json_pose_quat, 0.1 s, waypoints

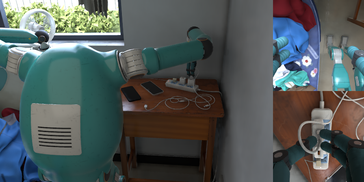R 537 -492 850, 0 0 -100, -95 32 0, 4, tips 0 -11 145, 12 10 147, -12 10 147. L 369 276 892, 0 0 -100, 1 -100 0, 95, tips 0 57 146, 12 -56 146, -12 -56 146. Base. Camera -945 -409 1585, 86 14 -50, 13 -99 -5
{"right": {"position": [0.537, -0.492, 0.850], "rotation": [0.001, 0.581, -0.814, 0.000], "gripper": 0.004, "thumb": [0.000, -0.011, 0.145], "index": [0.012, 0.010, 0.147], "middle": [-0.012, 0.010, 0.147]}, "left": {"position": [0.369, 0.276, 0.892], "rotation": [0.000, 1.000, 0.004, 0.000], "gripper": 0.095, "thumb": [0.000, 0.057, 0.146], "index": [0.012, -0.056, 0.146], "middle": [-0.012, -0.056, 0.146]}, "base": [0.000, 0.000, 0.000]}

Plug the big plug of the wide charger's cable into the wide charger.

{"right": {"position": [0.537, -0.492, 0.844], "gripper": 0.001, "thumb": [0.000, -0.006, 0.145], "index": [0.012, 0.004, 0.147], "middle": [-0.012, 0.004, 0.147]}, "left": {"rotation": [0.000, 1.000, 0.000, 0.000], "gripper": 0.096, "thumb": [0.000, 0.056, 0.146]}}
